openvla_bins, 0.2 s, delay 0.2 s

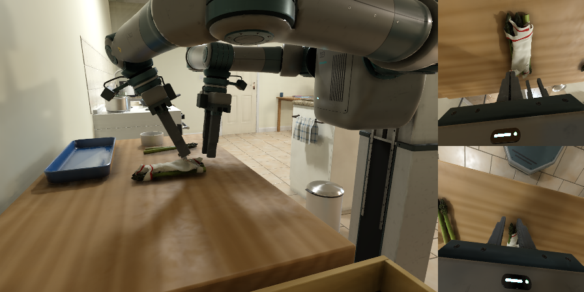R -29 15 738, -11 97 21, 38 23 -90, 31. L -87 11 636, 41 84 35, -30 -23 92, 2. Base. Camera 235, -2 -97 -24

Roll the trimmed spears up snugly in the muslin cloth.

127 128 128 128 128 128 52 128 128 128 128 128 128 4 128 128 128
